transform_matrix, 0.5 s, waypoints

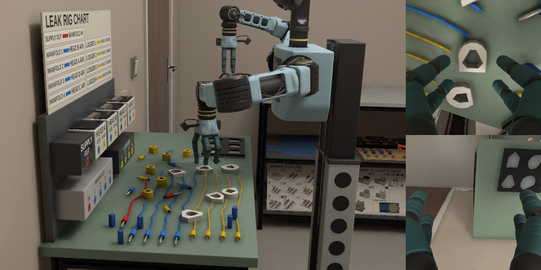R 273 -388 287, 0 0 -100, 0 100 0, 112, tips 19 -66 131, 19 66 131, -19 66 131, -19 -66 131. L 351 119 51, 0 0 -100, 45 -89 0, 56, tips 19 36 131, 19 -36 131, -19 -36 131, -19 35 131. Base. Camera 326 1698 542, 2 -97 -25, -100 -3 2
right matrix: -1.000 -0.001 -0.002 0.273 -0.001 1.000 0.002 -0.388 0.002 0.002 -1.000 0.287; gripper: 0.112; thumb: 0.019 -0.066 0.131; index: 0.019 0.066 0.131; middle: -0.019 0.066 0.131; ring: -0.019 -0.066 0.131
left matrix: 0.895 0.446 -0.002 0.351 0.446 -0.895 0.002 0.119 -0.001 -0.002 -1.000 0.051; gripper: 0.056; thumb: 0.019 0.036 0.131; index: 0.019 -0.036 0.131; middle: -0.019 -0.036 0.131; ring: -0.019 0.035 0.131
base: 0.000 0.000 0.000

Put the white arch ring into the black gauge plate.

right matrix: -1.000 -0.001 -0.001 0.273 -0.001 1.000 0.001 -0.388 0.001 0.001 -1.000 0.286
left matrix: 0.914 0.406 0.000 0.352 0.406 -0.914 0.003 0.121 0.001 -0.002 -1.000 0.039; gripper: 0.057; thumb: 0.019 0.037 0.131; index: 0.019 -0.037 0.131; ring: -0.019 0.036 0.131
